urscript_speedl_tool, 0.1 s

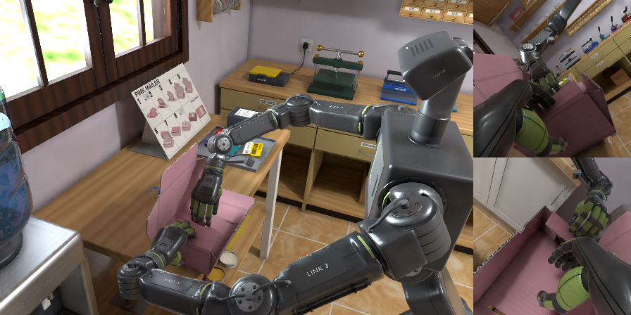R -40 759 900, 0 100 -4, -31 -4 -95, 49, tips 15 15 124, 21 79 125, 4 80 125, -12 80 122, -27 83 111. L -98 753 763, 24 75 61, -31 66 -69, 57, tips 15 -12 124, 20 -82 125, 4 -85 126, -13 -82 122, -27 -84 110. Base. Camera 1644, 3 52 86, 100 -5 0

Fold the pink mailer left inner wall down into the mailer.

speedl(in_tool([0.052, -0.039, -0.089, -0.51, -0.02, 0.22]), a=5) # right
rq_move(151) # right
set_thumb([0.001, 0.111, -0.012]) # right
set_index([0.000, -0.057, 0.000]) # right
set_middle([0.001, -0.033, 0.002]) # right
set_ring([0.000, 0.000, 0.000]) # right
set_little([-0.002, -0.048, 0.000]) # right
speedl(in_tool([0.000, 0.000, 0.000, 0.00, 0.00, 0.00]), a=5) # left
rq_move(144) # left
set_thumb([0.000, 0.000, 0.000]) # left
set_index([0.000, 0.000, 0.000]) # left
set_middle([0.005, 0.012, -0.007]) # left
set_ring([0.000, 0.000, 0.000]) # left
set_little([0.000, 0.000, 0.000]) # left
set_base([0.000, 0.000, 0.00])
